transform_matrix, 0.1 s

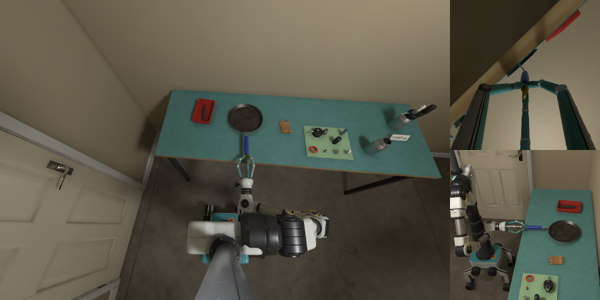R 452 -133 900, 100 -3 0, 1 31 95, 11, tips 0 -11 198, 9 4 199, -12 8 199. Base. Camera 47 -7 1904, 41 1 -91, 1 -100 0
matrix: 0.033 0.009 0.999 0.452 0.949 0.312 -0.034 -0.133 -0.312 0.950 0.001 0.900; gripper: 0.011; thumb: 0.000 -0.011 0.198; index: 0.009 0.004 0.199; middle: -0.012 0.008 0.199
base: 0.000 0.000 0.000

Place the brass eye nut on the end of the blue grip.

matrix: 0.034 -0.008 0.999 0.452 0.954 -0.299 -0.034 -0.133 0.299 0.954 -0.002 0.902; gripper: 0.000; thumb: -0.001 -0.001 0.195; index: -0.011 0.005 0.192; middle: 0.011 -0.011 0.187
